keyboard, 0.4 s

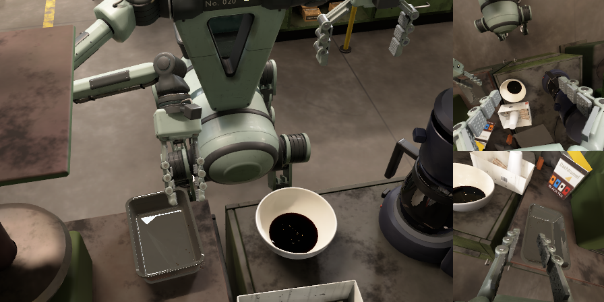R -80 708 546, 12 64 -76, -96 -13 -26, 40. L 218 466 643, 0 100 0, 98 0 19, 116. Camera 784, 0 73 68, 100 0 0

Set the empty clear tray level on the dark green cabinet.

R> a6 r38 w12
